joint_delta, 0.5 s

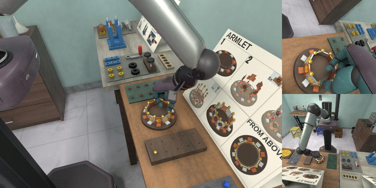R joints 5 69 -16 74 -137 -74 12, 525 -39 67, 8 6 -99, -59 81 0, 10, tips 15 29 125, 15 65 125, 7 43 74, -10 40 66, -21 39 59. Torso joints 808. Base. Camera 357 -486 525, 15 75 -64, 97 -24 -7

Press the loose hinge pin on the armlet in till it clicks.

R502519502488504505497501t500500499i500500500m500500500r500500500l500500499 B500500500
